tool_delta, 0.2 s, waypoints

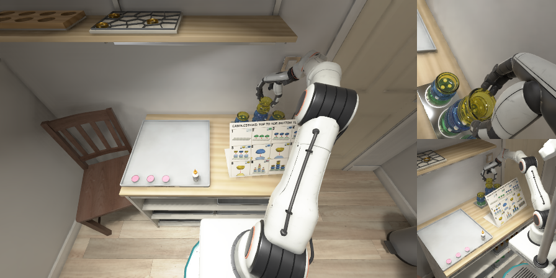R 327 587 768, -1 100 0, -57 -1 82, 68, tips 21 22 176, 34 111 178, 9 111 178, -14 60 80, -31 59 72. Base. Head 0 50. Camera 828, 0 77 64, 100 0 0

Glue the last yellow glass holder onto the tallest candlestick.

R496503501499500500485t500513499i499494500m500494499r500500500l501500500 B500500500
